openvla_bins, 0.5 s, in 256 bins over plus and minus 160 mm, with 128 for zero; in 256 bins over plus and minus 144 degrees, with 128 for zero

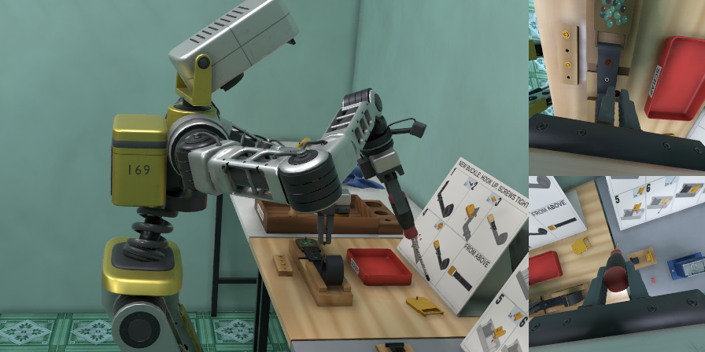R 262 55 1517, 38 88 28, 7 28 -96, 28. L 148 153 1912, -2 96 27, 100 0 6, 8. Base. Camera 1528, 6 -96 -26

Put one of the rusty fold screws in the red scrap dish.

128 128 128 128 128 128 42 186 139 126 131 167 129 18 128 128 128
